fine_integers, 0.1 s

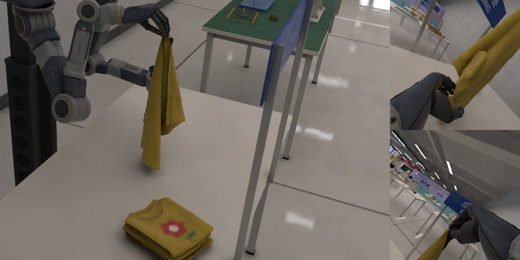R 479 -94 506, 66 35 -67, 59 31 75, 0, tips 13 39 125, 21 49 125, 4 49 126, -12 47 122, -28 49 109. L 429 -20 137, -4 -95 -30, -100 5 -2, 38, tips 15 -20 125, 21 -73 125, 4 -74 126, -12 -74 122, -27 -76 109. Base. Camera 1116 -1482 1051, -29 82 -50, 91 39 11
47945,-9365,50631,13051,21736,9702,0,1329,3858,12516,2104,4948,12537,374,4864,12590,-1242,4677,12158,-2782,4892,10922,42881,-2020,13671,13831,-14691,10332,3806,1515,-2037,12463,2120,-7318,12524,392,-7368,12569,-1240,-7444,12193,-2748,-7639,10891,0,0,0

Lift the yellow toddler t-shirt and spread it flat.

47934,-9353,50650,13052,21732,9703,0,1913,7325,10777,1894,3007,11619,489,3806,11997,-1237,4637,12199,-2771,4967,10920,43038,-2660,13616,13847,-14692,10339,3797,1527,-2005,12468,2117,-7310,12605,391,-7362,12573,-1242,-7426,12190,-2741,-7623,10891,5,3,0
